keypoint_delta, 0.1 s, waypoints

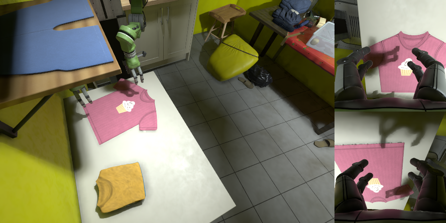R -435 668 529, 0 100 1, -54 -1 84, 93, tips 18 -57 147, 18 52 147, -18 52 147, -18 -52 147. L -180 671 692, 1 100 1, 54 0 -84, 92, tips 18 56 147, 18 -52 147, -18 -52 147, -18 52 147. Base. Camera 792, 2 84 55, 100 -2 0

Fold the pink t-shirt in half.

R490550481483500523517500473t500513500i500481500m500481500r500519500 L490550491484499521516501475t500487500i500518500m500518500r500482500 B500500500
